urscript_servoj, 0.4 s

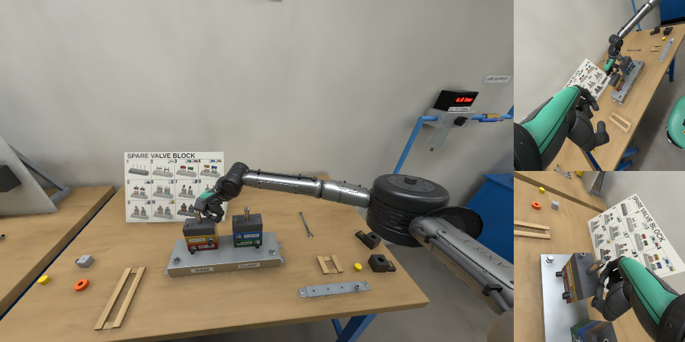R joints 83 17 -91 78 70 -49 19, 548 83 159, 0 0 -100, 67 74 0, 0, tips 18 37 105, 19 58 107, 7 44 71, -9 40 63, -21 39 57. L joints 6 70 54 132 108 -109 10, 271 329 446, 0 0 -100, -86 51 0, 12, tips 17 -28 106, 17 -67 108, 6 -44 74, -10 -40 66, -21 -39 59. Torso joints 320. Base. Camera 116 -10 599, 85 -10 -52, -11 -99 1
servoj([1.4571, 0.2945, -1.5957, 1.3673, 1.2270, -0.8500, 0.3348]) # right
rq_move(255) # right
set_thumb([0.018, 0.037, 0.105]) # right
set_index([0.019, 0.058, 0.107]) # right
set_middle([0.007, 0.044, 0.071]) # right
set_ring([-0.009, 0.040, 0.063]) # right
set_little([-0.021, 0.039, 0.057]) # right
servoj([0.1092, 1.2163, 0.9441, 2.2957, 1.8817, -1.9018, 0.1669]) # left
rq_move(223) # left
set_thumb([0.017, -0.028, 0.106]) # left
set_index([0.017, -0.067, 0.108]) # left
set_middle([0.006, -0.044, 0.074]) # left
set_ring([-0.010, -0.040, 0.066]) # left
set_little([-0.021, -0.039, 0.059]) # left
set_torso([0.320])
set_base([0.000, 0.000, 0.0000])

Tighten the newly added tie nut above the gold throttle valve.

servoj([1.4363, 0.1810, -1.5929, 1.4238, 0.7827, -1.2576, 1.2800]) # right
set_thumb([0.020, 0.053, 0.096]) # right
set_index([0.023, 0.040, 0.095]) # right
set_middle([0.006, 0.044, 0.066]) # right
set_ring([-0.010, 0.040, 0.058]) # right
set_little([-0.021, 0.040, 0.053]) # right
servoj([0.1087, 1.2149, 0.9441, 2.2983, 1.8812, -1.9019, 0.1679]) # left
rq_move(222) # left
set_index([0.017, -0.066, 0.108]) # left
set_middle([0.006, -0.044, 0.075]) # left
set_ring([-0.010, -0.040, 0.065]) # left
set_base([0.000, 0.000, -0.0002])
